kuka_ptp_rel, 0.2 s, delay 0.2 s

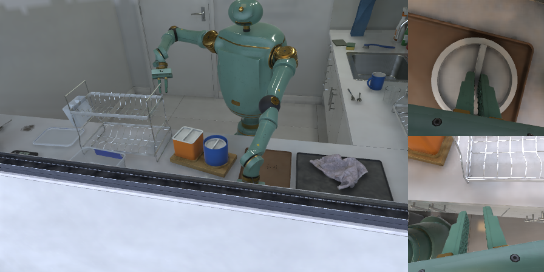R joints 50 91 -50 129 109 -59 7, 406 -312 215, 41 41 -81, 71 -70 0, 22. L joints 73 23 -48 9 67 -65 33, 650 483 26, 29 17 -94, 50 -87 0, 7. Torso joints 376. Base. Camera 1330 998 994, -55 -60 -57, -70 71 -7

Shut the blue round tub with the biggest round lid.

R: PTP_REL {A1 -0.01, A2 0.05, A3 -0.01, A4 0.01, A5 0.02, A6 0.06, A7 -0.06}
L: PTP_REL {A1 -4.10, A2 5.43, A3 2.16, A4 16.30, A5 1.21, A6 -9.38, A7 10.17}
L: GRIP(0.0)
